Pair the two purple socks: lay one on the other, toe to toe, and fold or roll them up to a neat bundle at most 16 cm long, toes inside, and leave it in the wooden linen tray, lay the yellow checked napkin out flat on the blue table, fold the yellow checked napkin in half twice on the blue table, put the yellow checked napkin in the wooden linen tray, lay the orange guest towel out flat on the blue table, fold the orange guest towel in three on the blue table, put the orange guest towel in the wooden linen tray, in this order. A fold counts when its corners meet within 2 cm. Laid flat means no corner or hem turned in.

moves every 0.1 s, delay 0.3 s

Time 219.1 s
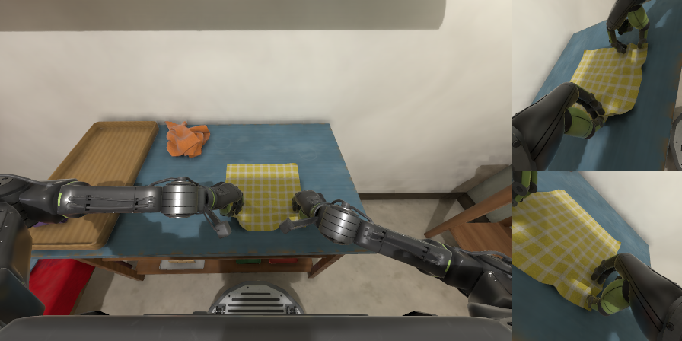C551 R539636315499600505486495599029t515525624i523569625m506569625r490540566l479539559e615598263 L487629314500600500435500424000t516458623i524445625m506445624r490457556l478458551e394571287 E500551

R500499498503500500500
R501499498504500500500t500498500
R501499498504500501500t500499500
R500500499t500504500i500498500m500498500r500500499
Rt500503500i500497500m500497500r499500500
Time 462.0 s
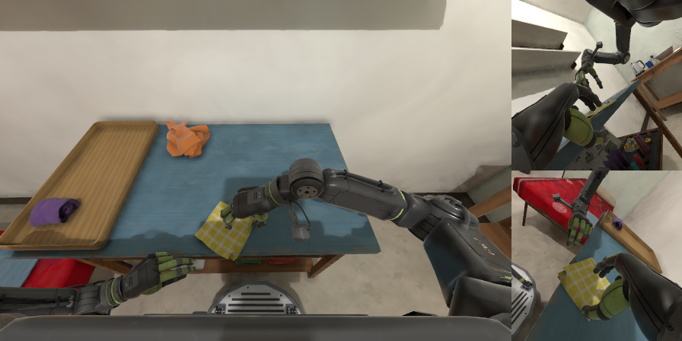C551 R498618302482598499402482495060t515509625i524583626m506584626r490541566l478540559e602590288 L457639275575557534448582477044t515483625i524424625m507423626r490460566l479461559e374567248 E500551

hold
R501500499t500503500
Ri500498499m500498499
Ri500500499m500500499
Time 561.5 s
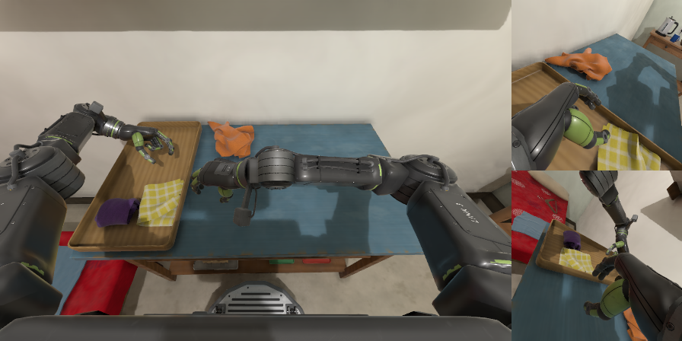C551 R475604314472595510410470533050t515514624i524579625m506580625r490540566l478539559e586576304 L425614357553563443435487425048t515484624i524420625m506420625r490460566l478461560e411566300 E500551

Li500499500m500499500
R499501500499501500500t500501500m500499500
R491504502496506500500t501506500i500497500m500497500r500500499
R481507505493510499500t500501500i501500500m500499500r500501500
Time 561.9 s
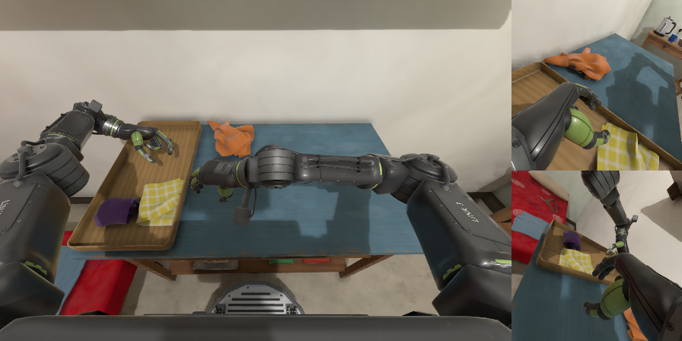C551 R475604314472595511410470533050t515514624i524579625m506580625r490540566l478539559e587575304 L425614357553563443435487425049t515485624i524421625m507421626r490460566l479461560e410566300 E500551

R473509507492513498500t501507499i500496499m500497499r500500499
R469511508492513497500t499500500i500499500m500499500r500500501
R465512509492513498500t500506500i499497500m500497500r500500499
R464513510492513498500t500498501i500501501m500500501r500500501
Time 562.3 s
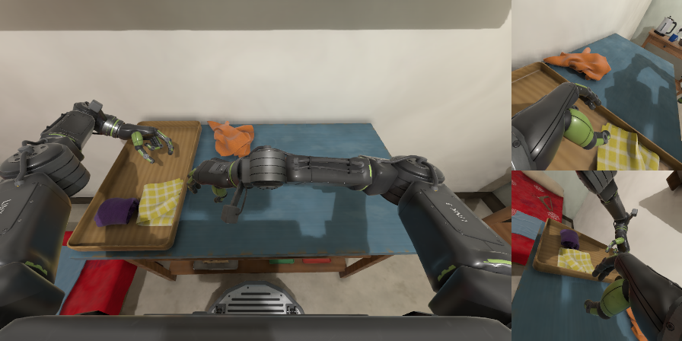C551 R469606315474596506414474544046t515517624i524578625m506578625r490541566l478539559e576579306 L424614357553563443435487425049t515485624i524421625m507421625r490460566l479461560e410566300 E500551

R464513510492513498500t501506499i500497500m500497499r500500499
R465513510492513498500t500499500i501500500m500499500r500500501e456495500
R467513510492513498500t500506499i500497499m500497499r500500499e460484503
R471513509492513498500t500500501i500497500m500497500r500500501e464481502
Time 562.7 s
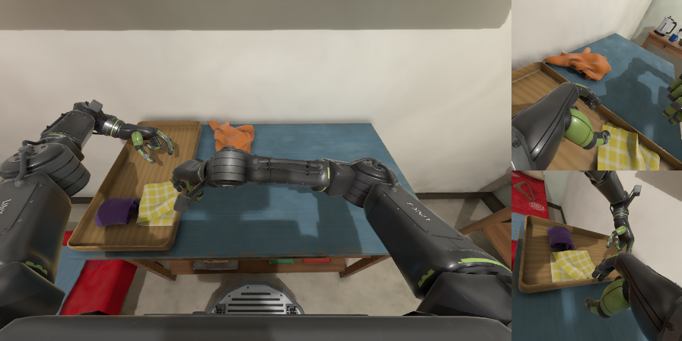C551 R452613320479598497425485564040t515520624i524576625m506576625r490540566l478539559e557583306 L425614357553563443435487425049t515485624i524421625m507421625r490460566l479461560e411566300 E500551

R478513507492513498500t500505500m500498500r500500499
R485512505493512499500t500498500i500501500m500501500r500500501
R491513503496508500500i500499500m500499500
R494513502500504500500
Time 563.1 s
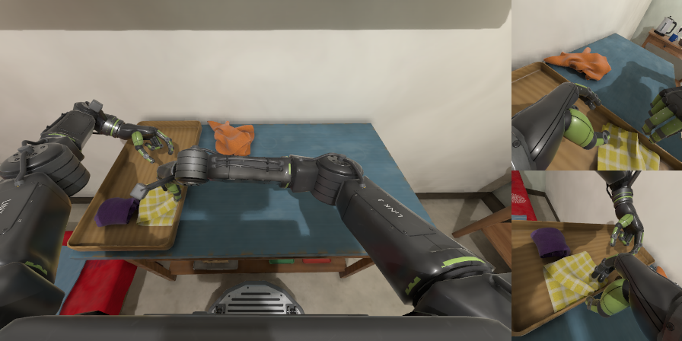C551 R440619323481598489437496577034t515524624i524573625m506572625r490540566l478539559e541577306 L425614357553563443435487425049t515485624i524421625m507421625r490460566l479461560e411566300 E500551

R496513501501502500500
R496513501500502500500
R497513501500502500500
R497512500e494502496
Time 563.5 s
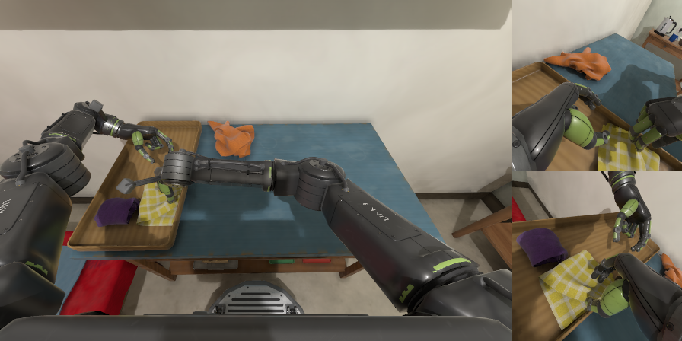C551 R436626325480597486445501584034t515522624i524571625m506571625r490540566l478539559e536580303 L425614357553563443435487425049t515485624i524421625m507421625r490460566l479461560e411566301 E500551

R498509500501502500500
R499506500
R500504499
hold
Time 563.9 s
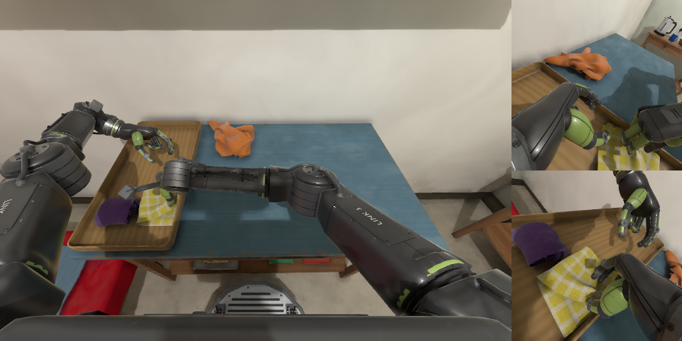C551 R434632325480597487448501585034t515522624i524571625m506571625r490540566l478539559e534582301 L425614357553563443435487425049t515485624i524421625m507421625r490460566l479461560e412566301 E500551

hold
Rt500504500i500496500m500496500
hold
Rt500501500i500501500m500501500
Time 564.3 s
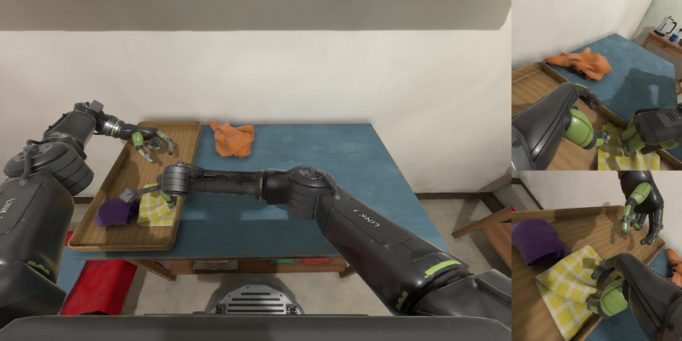C551 R434633325480597487448500585034t515522624i524571625m506571625r490540566l478539559e533582301 L425614357553563443435487425049t515485624i524421625m507421625r490460566l479461560e412566301 E500551

Rt500505499i500498499m500498499r500500499
Rt500499500i500501500m500501500
Rt500506499i500496500m500496500
Rt501512497i499494499m500494499r500500497l501500497
Rt501518495i499491498m500491497
Rt499499502i500498501m500498501r500500501l500500501
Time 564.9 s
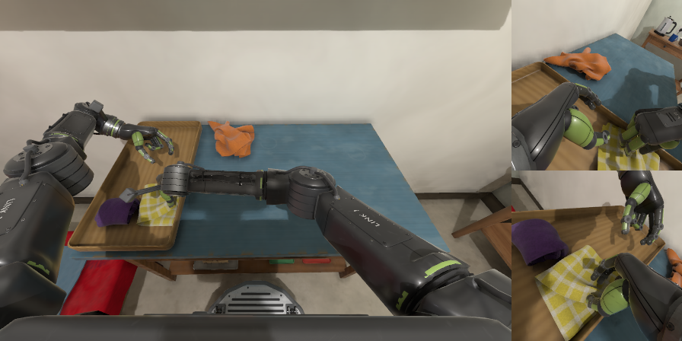C551 R434633325480597487448500585026t515527624i524568625m506568625r490540566l478539559e533582301 L425614357553563443435487425049t515485624i524421625m507421625r490460566l479461560e412566301 E500551

Rt499494502i500502501m500502501r500500502
Rt500500501i500499500m500499501r500501500l500500501
Rt501500500i500499500m500499500r500500501l500500501
Rt500501501i501497501m500497501
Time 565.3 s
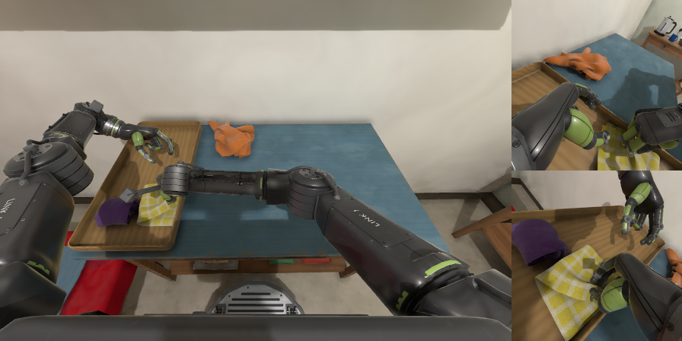C551 R434633325480597487448500585014t515534623i523563625m506563624r490540565l479539559e533582301 L425614357553563443435487425049t515485624i524421625m507421625r490460566l479461560e412566301 E500551

Rm500498501
Rt500501500i500500499m500499500
Rt501509497i499496498m500496498r500500498l501500498
Rt500502500i500497500m500499500r500500499l501500500
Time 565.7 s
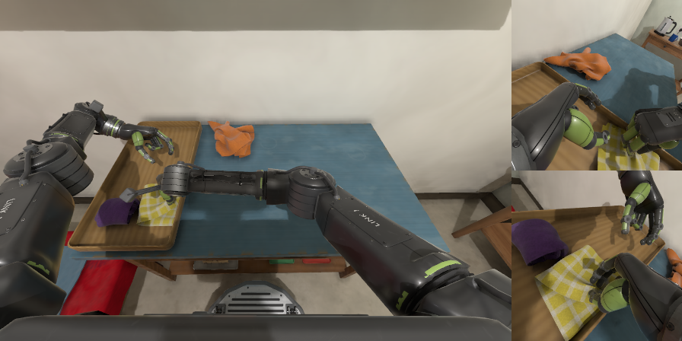C551 R434633326480597487448500585011t515534624i524561626m506561625r490540566l478539559e533582301 L425614357553563443435487425049t515485624i524421625m507421625r490460566l479461560e412566301 E500551

Rt500506499i499495500m500497499r500500498l500500499
Rt499498502i500498501m500497501r500500501l500500501
Rt499500501i500496500
Rt499500501m500497501
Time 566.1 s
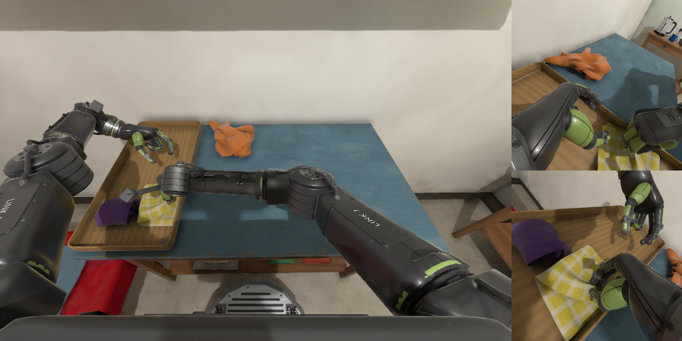C551 R434633325480597487448500585004t516539623i523557625m506558624r490540565l479539559e533582301 L425614357553563443435487425049t515485624i524421625m507421625r490460566l479461560e412566301 E500551

Rt500503500i500495500m500496500
Rt500504500i500496500m500495500
R501498498500502501500t500505500i500495500m500495500
R501498496500503501500t500506500i500494499m500494500
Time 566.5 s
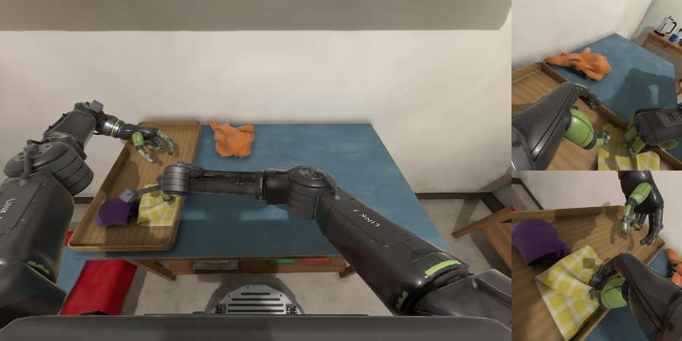C551 R434633325480597487448500585000t515539624i524554625m506555625r490540566l479539559e533582301 L425614357553563443435487425049t515485624i524421625m507421625r490460566l479461560e412566301 E500551

R501498494500503500500t500504499m500495499
R501498494500502500500t501513496i498494498m499493496r500500499l500500499
R501499494500502500500t501522492i497491497m499489494r500500497l500500497
R501499493500503500500t502527490i496489496m498487493
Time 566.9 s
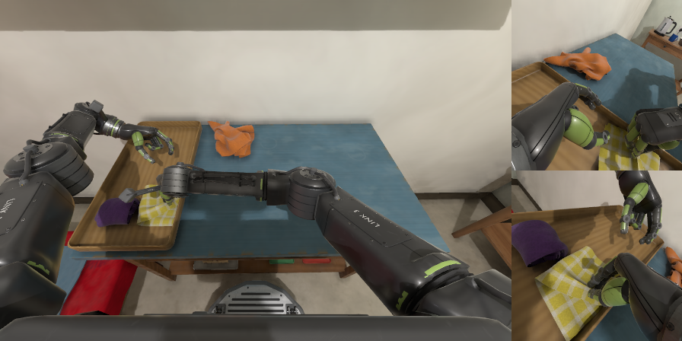C551 R434632324479597488451500587000t515537626i525550626m507553628r490540566l479539559e533583301 L425614357553563443435487425049t515485624i524421625m507421625r490460566l479461560e412566301 E500551

R501498492500503500500r500500497l501501497
R501498493500503500500r500500497l501501498
R501498494500503500500l501501498
R501498494m504489494r500500497l500500498
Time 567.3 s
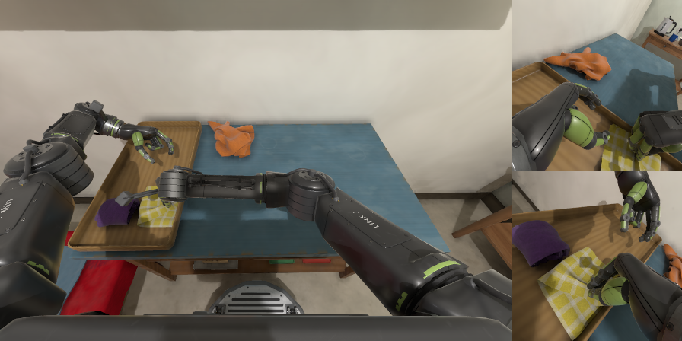C551 R434632322479597489454500589000t515542625i523545624m503552627r490540563l479539557e533584300 L425614357553563443435487425049t515485624i524421625m507421625r490460566l479461560e412566301 E500551

R501498494500502500500l500500498
R501499495500503500500r500501497l500500498
Rl500501498
Rt499522491i497491496
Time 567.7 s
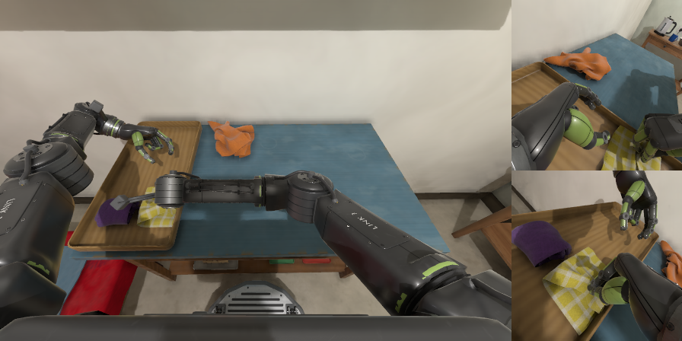C551 R434632320478597489457500590000t517544625i523546624m505551627r490540560l479540554e533584300 L425614357553563443435487425049t515485624i524421625m507421625r490460566l479461560e412566301 E500551

Rm497487493r499501499l500501499
Rr499501499l500501499
Ri496490496
Rr500501499
hold
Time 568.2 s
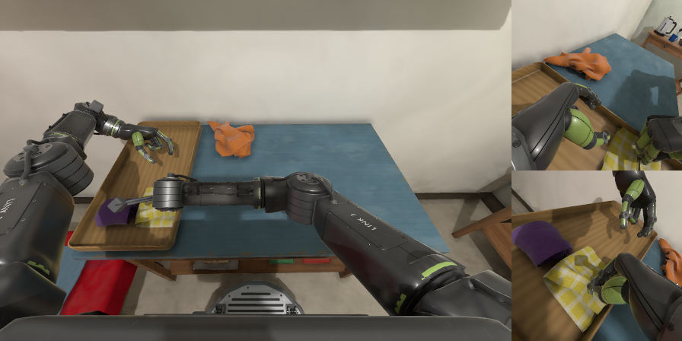C551 R434632319478597490459500591000t519543625i524548625m509551627r490542557l478542551e532585299 L425614357553563443435487425049t515485624i524421625m507421625r490460566l479461560e412566301 E500551

Rr500501499
R500498499
R499498500
R498499500
R497499500
R497499500
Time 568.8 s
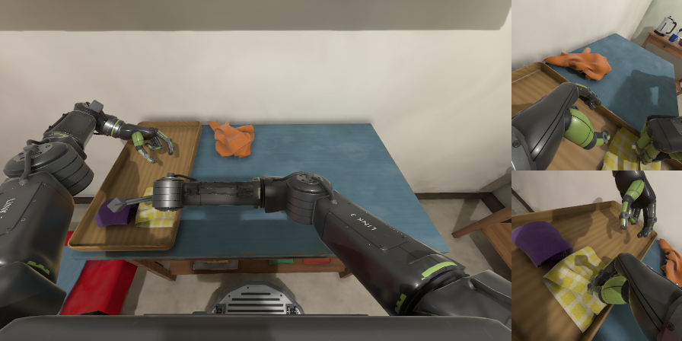C551 R433632319478597490459500591000t519543625i523548625m508551627r490543556l478542551e532584299 L425614357553563443435487425049t515485624i524421625m507421625r490460566l479461560e412566301 E500551

R497498500
R498498500
R498499500
R499499499
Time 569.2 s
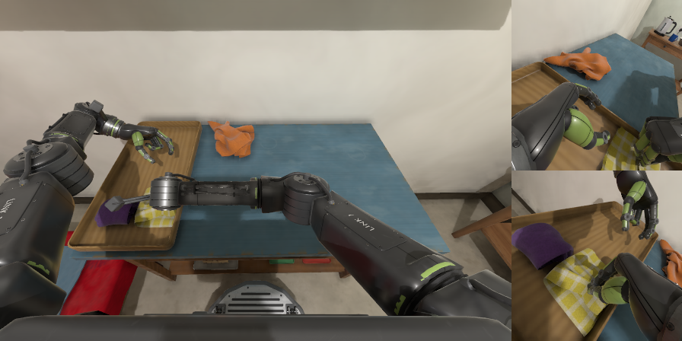C551 R432632320478597490459501591000t519543625i523548625m508551627r490543556l478542551e530584299 L425614357553563443435487425049t515485624i524421625m507421625r490460566l479461560e412566301 E500551

hold
hold
hold
hold
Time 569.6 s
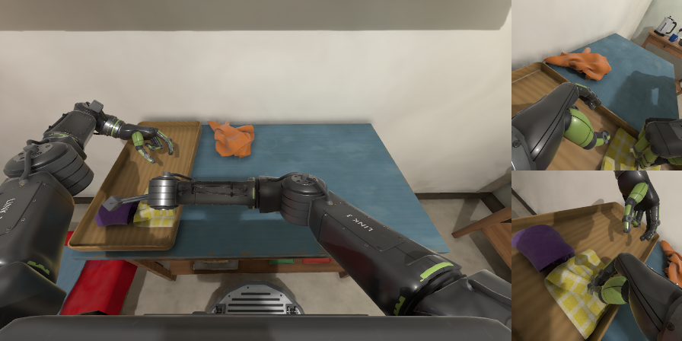C551 R431632320478597490459500591000t519543625i523548625m508551627r490543556l478542551e529584298 L425614357553563443435487425049t515485624i524421625m507421625r490460566l479461560e412566301 E500551

hold
R500500498501501500500t498521492i497491496m497488493
R499501497502502501500t498513495i500499499m497493495r500500503l500499501
R500502496506502503500t497501498i500503500m498501497r500499504l501498505
R501503496509502505500t496496499i501506501m498503498r500498508
R502502497507502504500t497491500i501510501m500507499r500499504l500499504e503504499
R502500497503503503500t499493500i501508501m500505500 Le495501497
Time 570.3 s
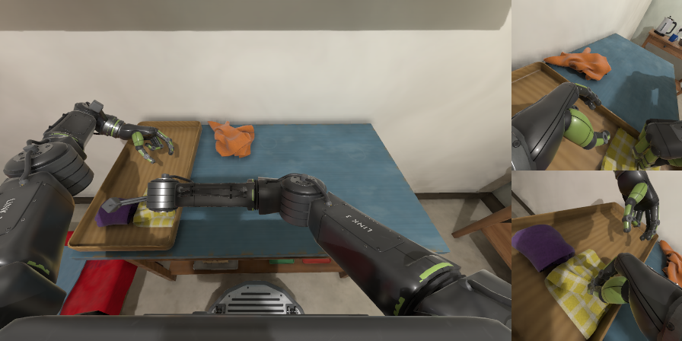C551 R431633320477597492461498592000t518543625i523548625m507552627r490542557l478541552e530585298 L425614357553563443435487425049t515485624i524421625m507421625r490460566l479461560e412566301 E500551

R501499497501503502500t500493500i501510499m500506500r500500502l500500502
R501500496500504502500i500507499
R501499497499504502500t500496500i500506500m500504500l500500502
R502499498499504502500t500496500i500505500m500504500r500500502
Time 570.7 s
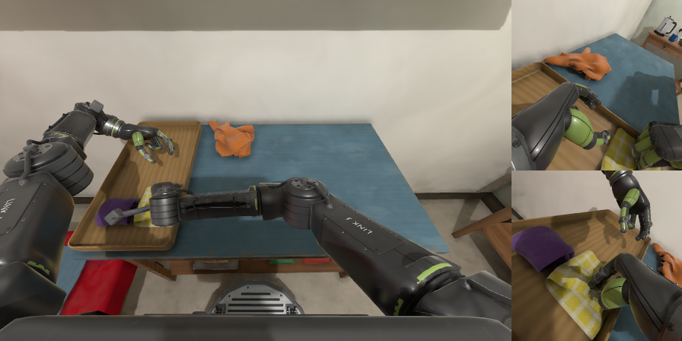C551 R431633319471596502465488593008t515535624i524557626m506559625r490541563l478540557e531587297 L425614357553563443435486425050t515485624i524421625m507421625r490460566l479461560e411566300 E500551

R501498498499504502500
R501499497499505502500t500496500i500504500m500504500l501499501
R501499497499505502500
R501499497499504502500
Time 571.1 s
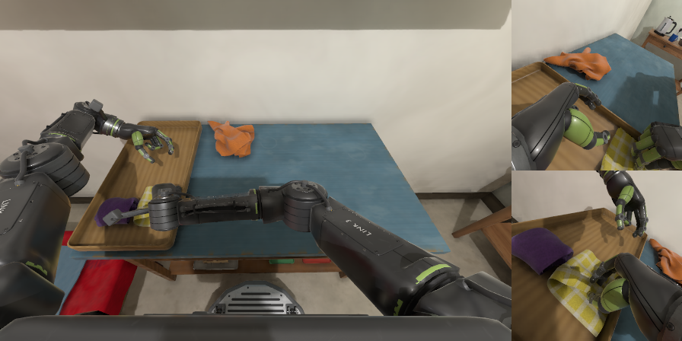C551 R431633318469595502471489595018t515530624i524563625m506564625r490541566l478540559e531589296 L425614357553563443435487425050t515485624i524421625m507421625r490460566l479461560e411566300 E500551

hold
R501499498500501501500
hold
hold
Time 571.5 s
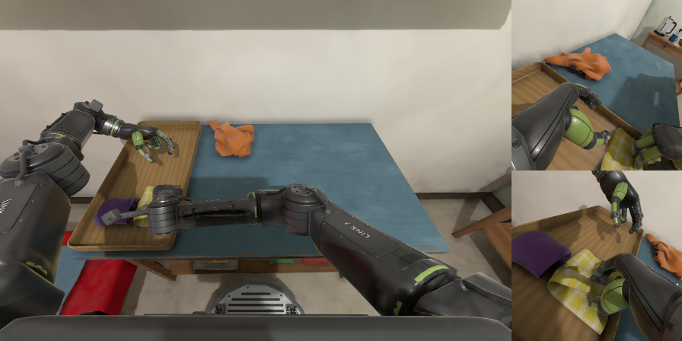C551 R431633317467594502477489597024t515527624i524566625m506567625r490541566l479539559e530590295 L425614357553563443435487425050t515485624i524421625m507421625r490460566l479461560e411566301 E500551

R501495500i500501500
R501491501t500499500m500501500
R501489501
R501491501t501495500i500505500m500505500
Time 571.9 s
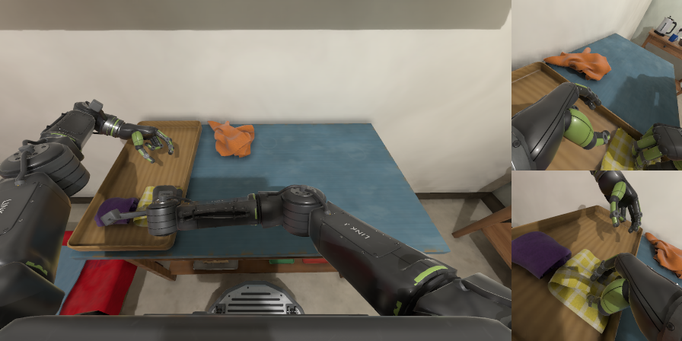C551 R431633317466594503478489597024t515527624i524566625m506567625r490541566l479539559e530590295 L425614357553563443435487425050t515485624i524421625m507421625r490460566l479461560e411566300 E500551

R502493502499501500500
R502495505498502500500t500495500i500505500m500505500
R503497508498502500500t500494500i500505500m500505500e500494503
R504497511498502500500t500495500i500505500m500505500
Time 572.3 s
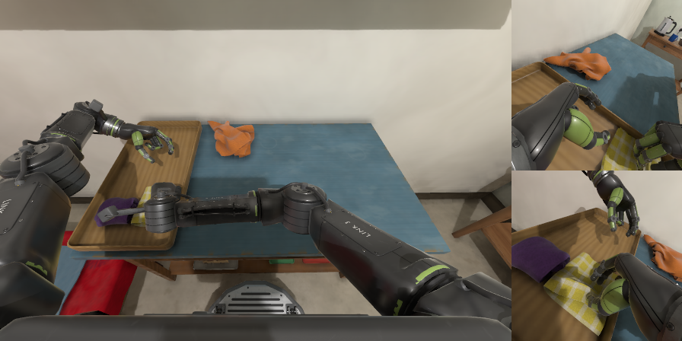C551 R431629318466594502478490597032t515524624i524570625m506571625r490541566l479539559e530589296 L425614357553563443435487425050t515485624i524421625m507421625r490460566l479461560e411566301 E500551

R505497512498502500500t500493500i500507500m500507500
R505498512498502501500m500504500
R504498511498503501500t500492500i500508500m500507500
R503498508498503500500
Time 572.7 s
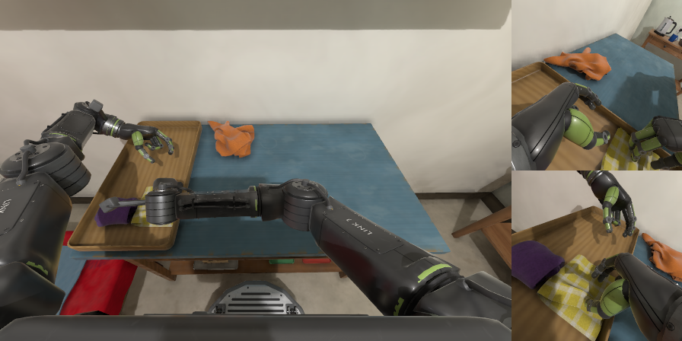C551 R432629323466594500481493598044t515517624i524577625m506577625r490541566l479539559e531587297 L425614357553563443435487425050t515485624i524421625m507421625r490460566l479461560e411566301 E500551

R502500504
R501503501i500501500
R501506499
R501506498
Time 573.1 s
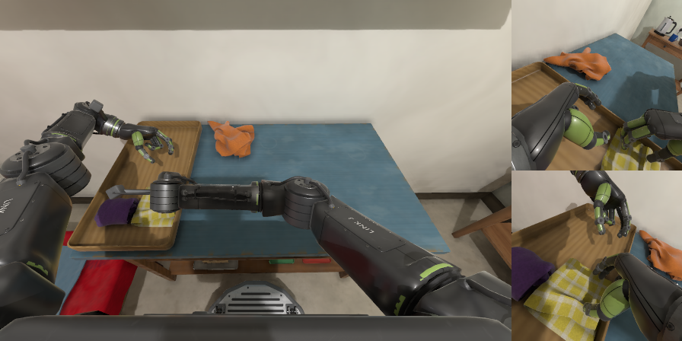C551 R433629327466594499484496599059t515510624i524584625m506584625r490541566l479539559e531587298 L425614357553563443435487425050t515485624i524421625m507421625r490460566l479461560e411566301 E500551

R501506499
R501507499
R501506499
R501504498t500497500i500502500m500503500
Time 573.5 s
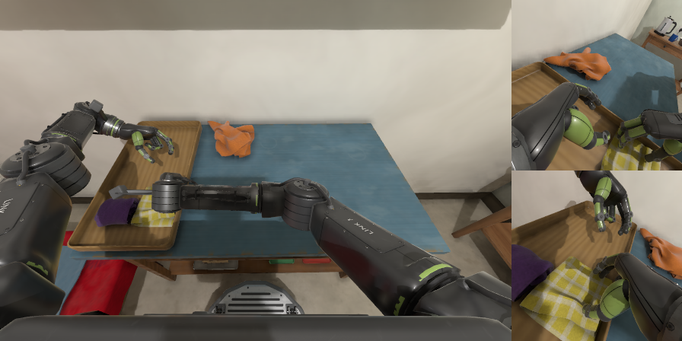C551 R433631326466594499484496599060t515509624i524584625m506584625r490541566l479539559e531588297 L425614357553563443435487425050t515485624i524421625m507421625r490460566l479461560e411566301 E500551

hold
R502500497500501500500t500495500i500505500m500505500
R502500496t500497500m500505500r500499500
R501500496500501500500t500495500i500505500m500507500
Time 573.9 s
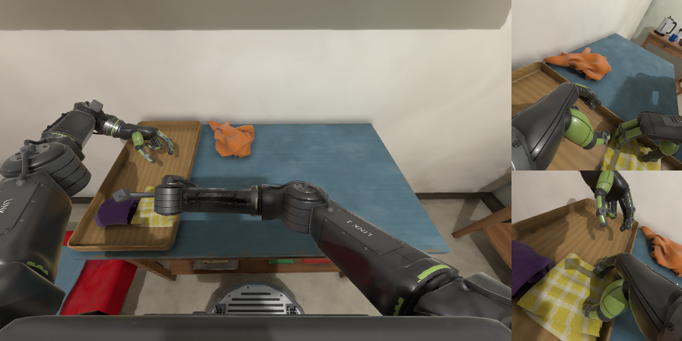C551 R433634326466594499484496599063t515507624i524586625m507586625r490541566l479539559e531589296 L425614357553563443435487425050t515485624i524421625m507421625r490460566l479461560e411566301 E500551

R501499496m500506500
R501499497499501500500m499505500
R501500498t500499500
hold
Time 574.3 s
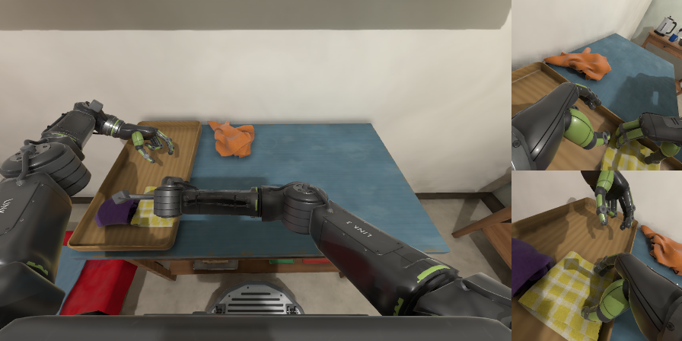C551 R433634325466594499486496599074t515503624i524591625m507592625r490540566l479539559e531589296 L425614357553563443435487425050t515485624i524421625m507421625r490460566l479461560e411566301 E500551

hold
R501498499m499500500
Rm500499500
R502498498
R502498497
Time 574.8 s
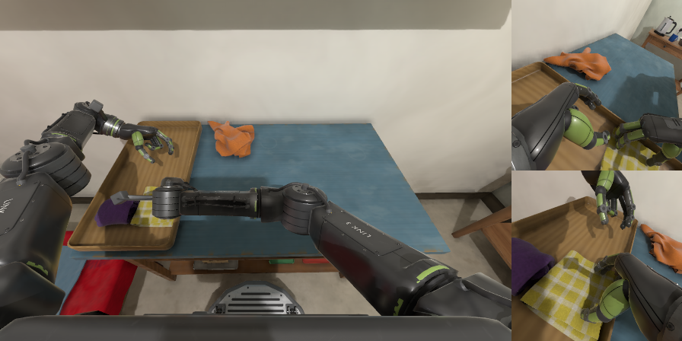C551 R433634325466594499486496599076t515502624i524592625m506594625r490540566l479539559e530589296 L425614357553563443435487425050t515485624i524421625m507421625r490460566l479461560e411566301 E500551

R502498497m500499500
R502499497m500498500
R502499496r500501500
R502499496
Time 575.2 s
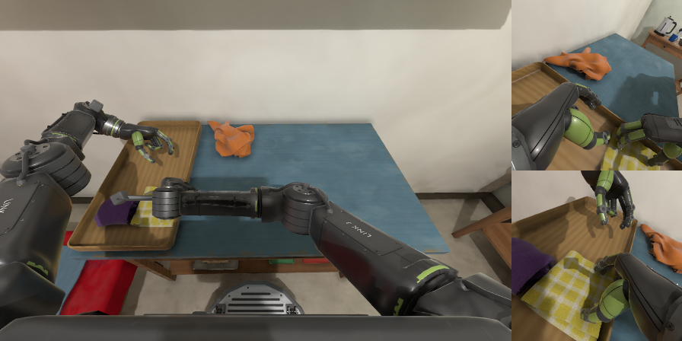C551 R433634324466594499486496599076t515502624i524592625m506593625r490540566l479539559e531590296 L425614357553563443435487425050t515485624i524421625m507421625r490460566l479461560e411566301 E500551

hold
hold
hold
R501501499
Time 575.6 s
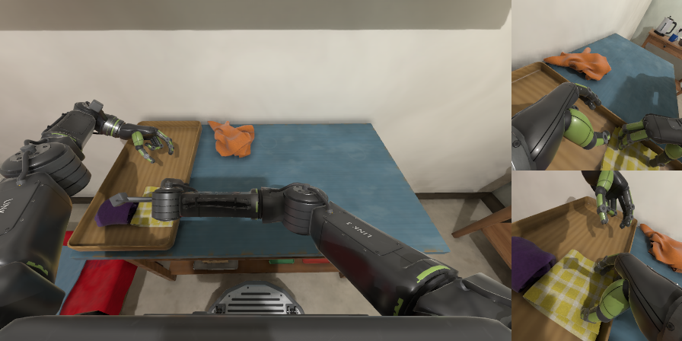C551 R434634323467594499486496599075t515502624i524592625m506592625r490541566l479539559e531590296 L425614357553563443435487425050t515485624i524421625m507421625r490460566l479461560e411566301 E500551

Rr500499500
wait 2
R501501497
R501501496
R502501496r501500499e500499500
R502501496
R502501496
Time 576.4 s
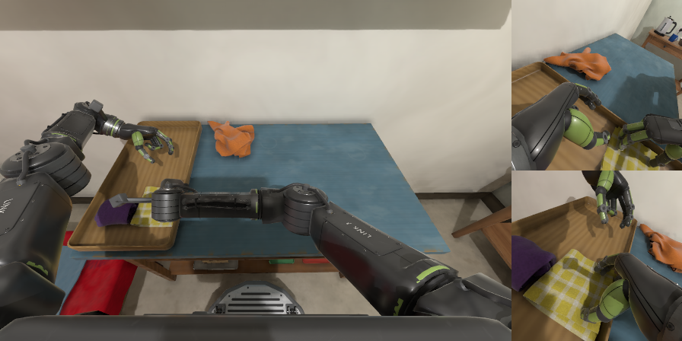C551 R434634323467594499486496599075t515502624i524592625m506592625r490540567l479539559e531590295 L425614357553563443435487425050t515485624i524421625m507421625r490460566l479461560e411566301 E500551

R503501496
R502501496
hold
Rr500500499
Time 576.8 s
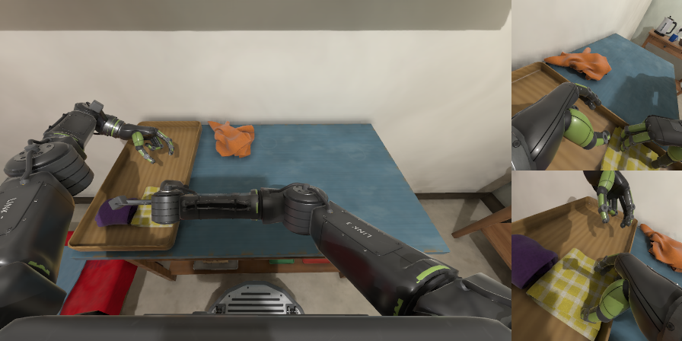C551 R434634321467594499486496599075t515502624i524592625m506592625r490540566l479539559e531590296 L425614357553563443435487425050t515485624i524421625m507421625r490460566l479461560e413566301 E500551

hold
R502501499
R501498499
R499495500
R496494503500498500500
R495494505501495498500
R495495505501494497500
